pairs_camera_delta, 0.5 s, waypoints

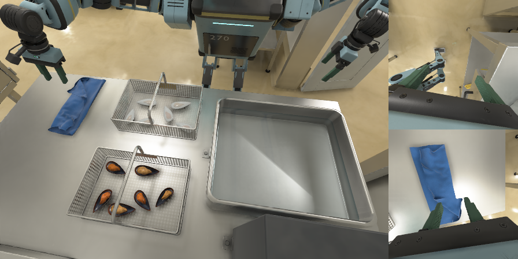R -519 -192 705, -13 57 81, -98 -18 -3, 51. L 566 -260 808, -19 46 87, -33 80 -49, 110. Camera 1514, -1 -52 -85

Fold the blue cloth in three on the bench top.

R: position x=-13 y=-48 z=+15 rotation rx=+4.5 ry=+1.9 rz=-11.8 | L: position x=+0 y=+0 z=+0 rotation rx=+0.2 ry=-0.1 rz=+0.1
